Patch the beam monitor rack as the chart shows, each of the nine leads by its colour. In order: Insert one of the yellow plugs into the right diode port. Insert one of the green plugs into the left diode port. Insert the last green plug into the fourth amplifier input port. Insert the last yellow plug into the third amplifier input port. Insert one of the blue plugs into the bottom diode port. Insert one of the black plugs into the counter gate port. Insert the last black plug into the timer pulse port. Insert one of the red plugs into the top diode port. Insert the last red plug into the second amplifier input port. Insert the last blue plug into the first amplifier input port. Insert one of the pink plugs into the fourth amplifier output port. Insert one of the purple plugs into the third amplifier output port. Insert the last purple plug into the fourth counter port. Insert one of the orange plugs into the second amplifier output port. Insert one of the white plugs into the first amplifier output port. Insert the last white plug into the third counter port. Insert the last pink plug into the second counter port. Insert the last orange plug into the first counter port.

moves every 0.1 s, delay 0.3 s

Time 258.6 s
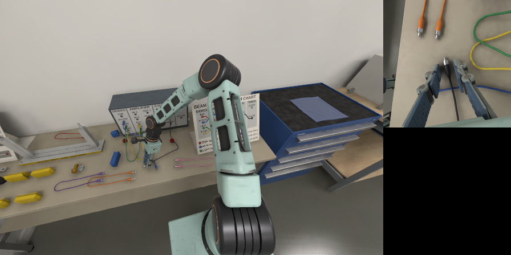C546 R437670347469593479443500582028e519543343 E486546

hold
hold
hold
hold
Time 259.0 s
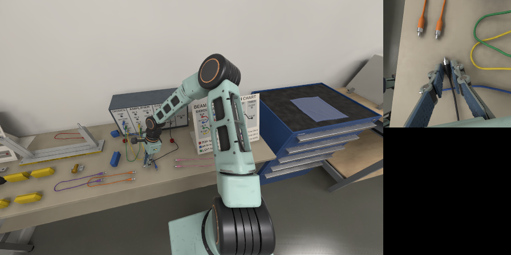C546 R438671347469593479443500582012e519543343 E486546

hold
R500491500
R500481500
R501467499
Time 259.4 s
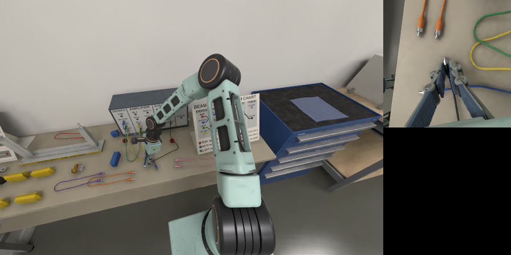C546 R438671347469593479443500582010e519543343 E486546

R502457500499501500500e517478485
R510449502498505502500e529475481
R520446504496509504500
R532449506495515507500
